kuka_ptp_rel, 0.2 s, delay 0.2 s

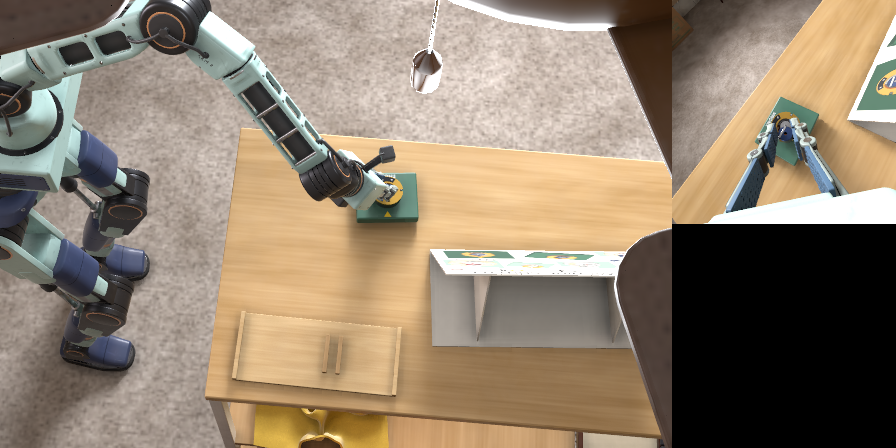R joints -9 56 -33 84 -104 -53 -108, 688 -13 916, 35 38 -85, 74 -68 0, 24. Torso joints 405. Camera 655 -930 2807, -2 40 -92, 100 9 1

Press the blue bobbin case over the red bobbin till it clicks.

PTP_REL {A1 -0.54, A2 0.48, A3 0.18, A4 -0.76, A5 0.27, A6 0.78, A7 0.51}
GRIP(17.0)
